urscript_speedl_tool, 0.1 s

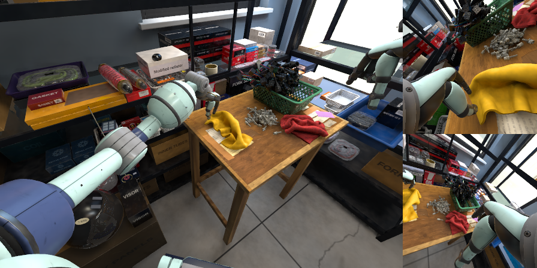R 385 207 375, 0 100 0, 20 0 98, 72, tips 15 -12 123, 16 105 124, 6 43 75, -10 40 66. L 44 455 622, -4 100 3, -54 0 -84, 16, tips 15 -25 124, 15 -69 125, 6 -44 74, -10 -40 66. Camera 1206, 0 68 73, 100 0 0

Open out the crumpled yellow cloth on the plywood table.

speedl(in_tool([0.000, 0.000, 0.000, 0.00, 0.00, 0.00]), a=5) # right
rq_move(64) # right
set_thumb([0.000, 0.000, 0.000]) # right
set_index([0.000, 0.000, 0.000]) # right
set_middle([0.000, 0.000, 0.000]) # right
set_ring([0.000, 0.000, 0.000]) # right
speedl(in_tool([0.001, 0.000, 0.087, 0.00, 0.00, 0.00]), a=5) # left
rq_move(210) # left
set_thumb([0.000, 0.000, 0.000]) # left
set_index([0.000, 0.000, 0.000]) # left
set_middle([0.000, 0.000, 0.000]) # left
set_ring([0.000, 0.000, 0.000]) # left
